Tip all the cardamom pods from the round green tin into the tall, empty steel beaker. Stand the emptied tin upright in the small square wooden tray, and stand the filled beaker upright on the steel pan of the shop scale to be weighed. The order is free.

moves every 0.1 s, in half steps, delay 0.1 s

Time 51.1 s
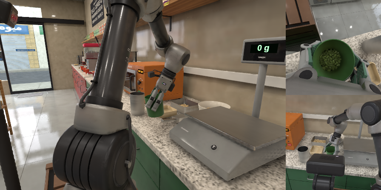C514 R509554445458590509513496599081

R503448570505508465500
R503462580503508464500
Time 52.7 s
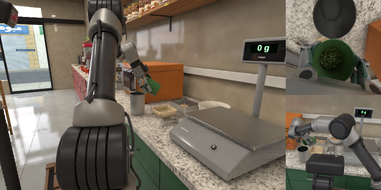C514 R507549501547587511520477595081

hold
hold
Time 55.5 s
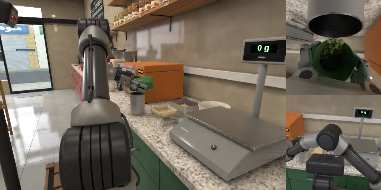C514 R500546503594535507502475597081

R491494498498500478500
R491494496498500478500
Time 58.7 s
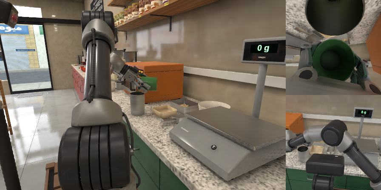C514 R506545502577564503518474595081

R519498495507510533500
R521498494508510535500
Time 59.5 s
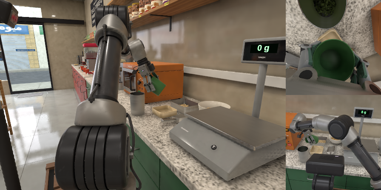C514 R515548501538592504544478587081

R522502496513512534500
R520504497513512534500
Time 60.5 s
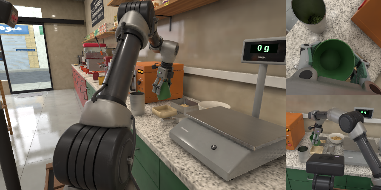C514 R526553501479593530571493570081

R513526496518510528500
R513536494518508526500
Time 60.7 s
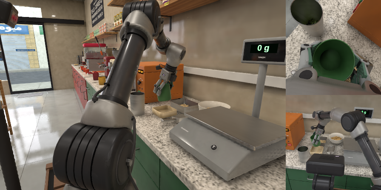C514 R528556501470588537574497567081

R509542493511506516500
R503540495
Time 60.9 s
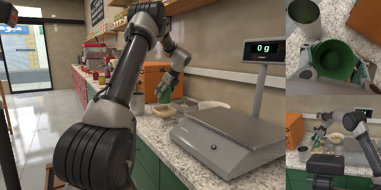C514 R529559501465584542576499565081

R501530496
R499516496
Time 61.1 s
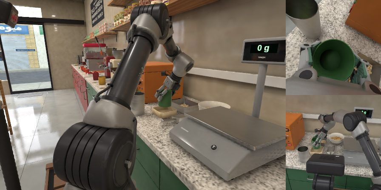C514 R529564501464582544577500564081

R499504496
hold
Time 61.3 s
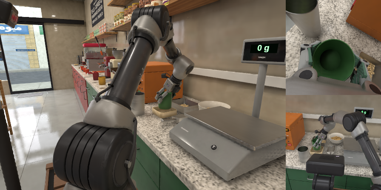C514 R529566501464582544577500564081

hold
hold
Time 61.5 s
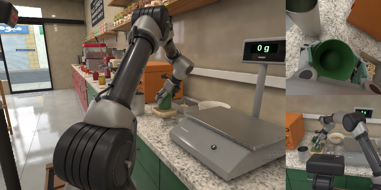C514 R529566501464582544577500564081

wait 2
R498494499
hold
R498494499
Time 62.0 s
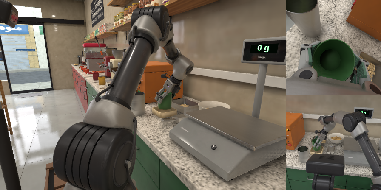C514 R529566501464582544577500564081

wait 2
R499498498
R498500499
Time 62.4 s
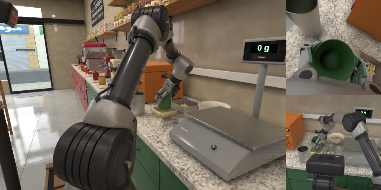C514 R529566501464582544577500564081

R498504499
R497506497
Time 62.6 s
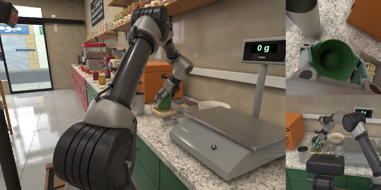C514 R529567501464582544577500564081

R497508497
R497506497
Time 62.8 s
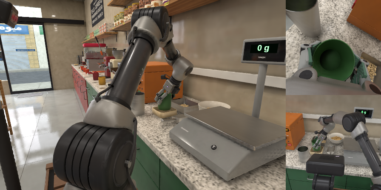C514 R529568501464582544577500564081

R499506496
R499508496
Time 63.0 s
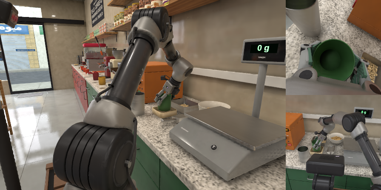C514 R529569501464582544577500564081

R499508498
R499506498
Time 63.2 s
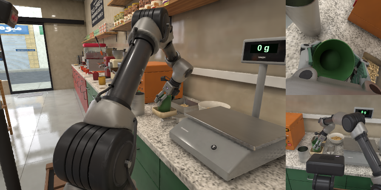C514 R529570501464582544577500564081

R499506498
R499506496
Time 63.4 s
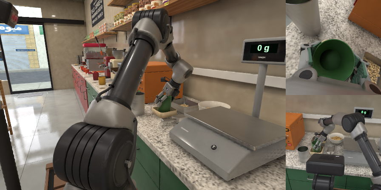C514 R529571501464582544577500564081

R499506496
R499506498
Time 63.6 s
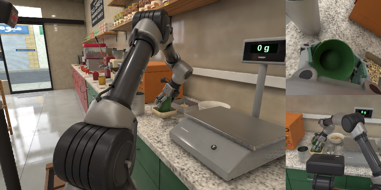C514 R529573501464582544577500564081

R499506498
R499506496
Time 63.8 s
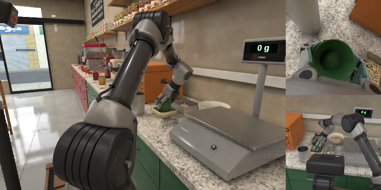C514 R529574501464582544577500564081

R499506496
R499506498
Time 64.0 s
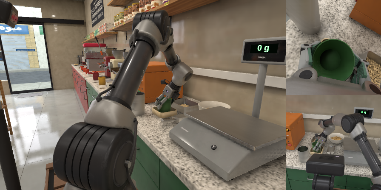C514 R529575501464582544577500564081

R498504499
R499496498
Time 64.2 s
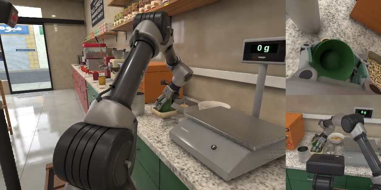C514 R529575501463582544577500564081

hold
hold
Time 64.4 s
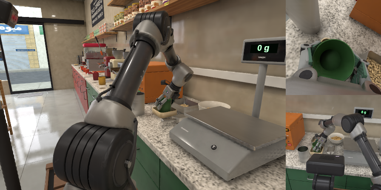C514 R529575501464582544577500564081

hold
hold
hold
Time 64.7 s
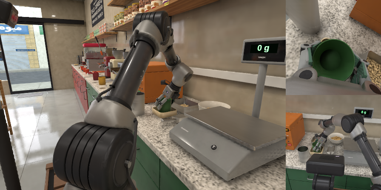C514 R529575501464582544577500564081

R498496499500500500531
hold
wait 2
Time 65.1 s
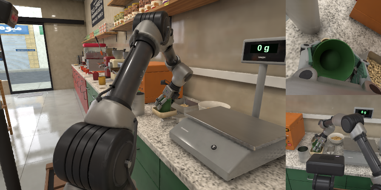C514 R529575501464582544577500564081

hold
hold
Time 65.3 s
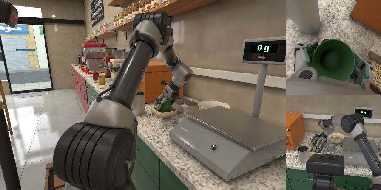C514 R529575501464582544577500564105

R501494496
R504486491
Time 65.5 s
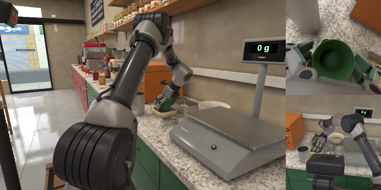C514 R529575501464582544577500564112

R510472483
R518452474
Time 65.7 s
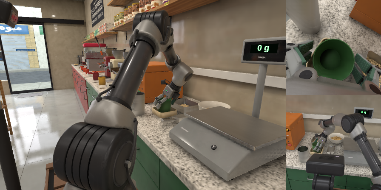C514 R529575501464582544577500564112

R522430467500498500500
R518412460500492500500
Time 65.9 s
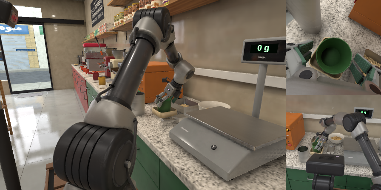C514 R531570498464582544577500564112

R496408464500488500500
R455418479501484502500
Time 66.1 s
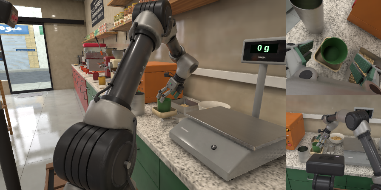C514 R533561494463582543575500566112

R417434494501480502500
R400452505500478500500
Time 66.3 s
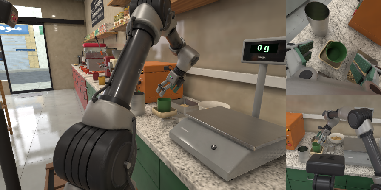C514 R529552492460582541572500570112

R397468510500478500500
R401482511498482501500
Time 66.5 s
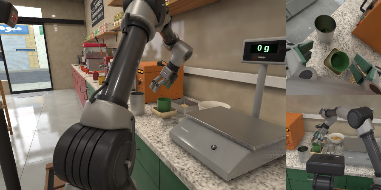C514 R519547492457582538566499575112

R416490511498486501500
R440500508501492502500
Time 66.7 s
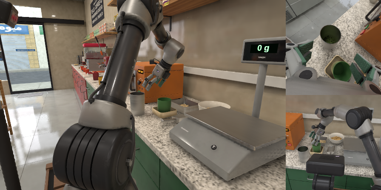C514 R508545493455582535561500580112

R464506506501496502500
hold
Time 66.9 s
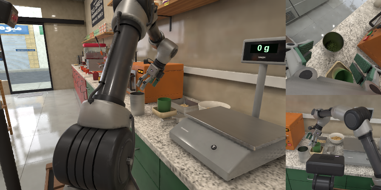C514 R501546495453582533558500582112

hold
hold
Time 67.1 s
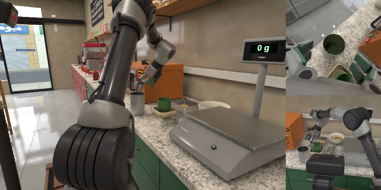C514 R500546495453582532557501582112

hold
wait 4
R496506499
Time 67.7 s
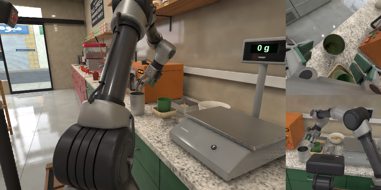C514 R500546495453582532557501582112

R488518503502500499500
R480532510
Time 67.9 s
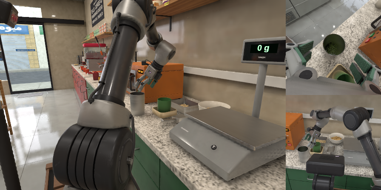C514 R499548495453582533557500582112

R473542516
R468550519
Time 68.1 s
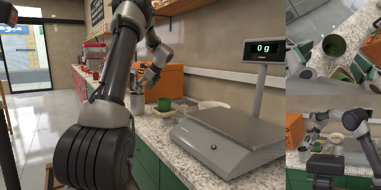C514 R497552497453582533557500582112

R468552519
R469548517
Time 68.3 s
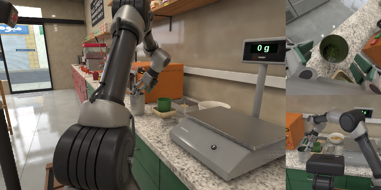C514 R493558500453582533557500582112

R475540513
R482528509
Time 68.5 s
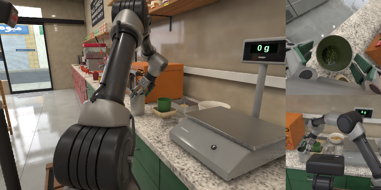C514 R490564502453582533557500582112

R485520506
R490512503
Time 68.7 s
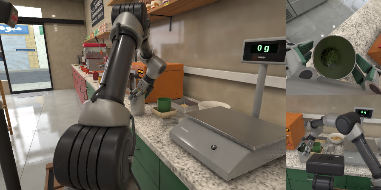C514 R488567503453582533557500582112

R494504502
R496500499
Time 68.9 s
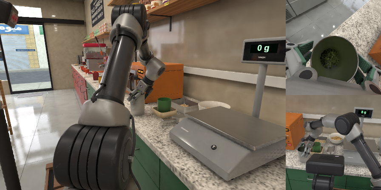C514 R488568503453582533557500582112

hold
hold
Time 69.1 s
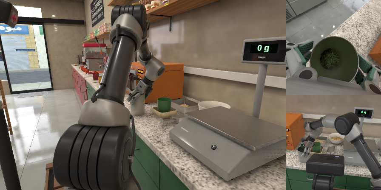C514 R487569504453582533557500582112

R501496496500500500460
R501496496500500500460
R499496498500500500460
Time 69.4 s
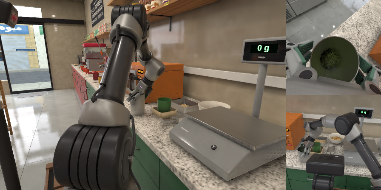C514 R487569503453582533557500582112

hold
R499496498502500499460
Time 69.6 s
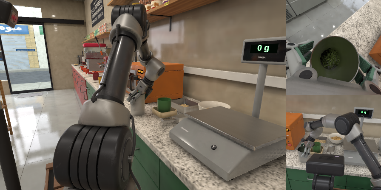C514 R487568503453582533557500582106

R499496496502500499460
R499496498500500500490
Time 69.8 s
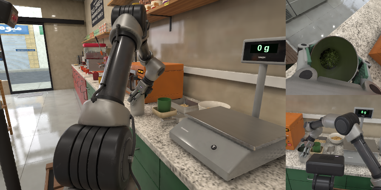C514 R487568503453582533557500582088

R499496498500500500490
R499496498500500500490
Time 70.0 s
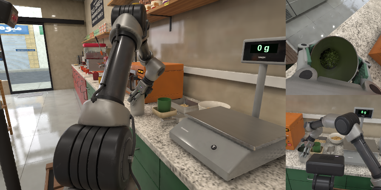C514 R487568504453582533557500582087

hold
hold
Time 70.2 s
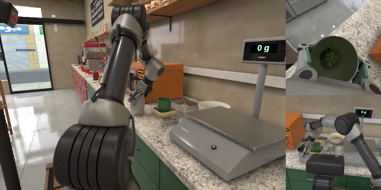C514 R487568504453582533557500582087

hold
hold
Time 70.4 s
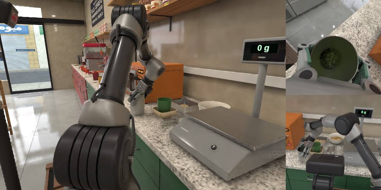C514 R487568504453582533557500582088

hold
R499486496
R499472496
R501446496
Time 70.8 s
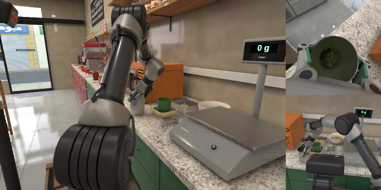C514 R487568503453582533557500582088

R506422492
R519408480501506498500
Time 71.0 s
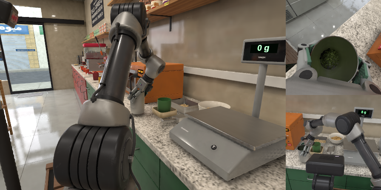C514 R488561503453582533557500582088

R534404466501510498500
R548414449500514500500
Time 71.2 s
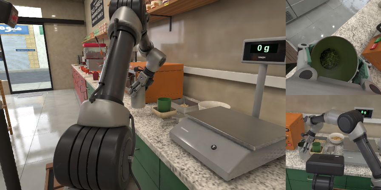C514 R490554502454582534559499581088

R562430439498516501500
R571444433500518500500
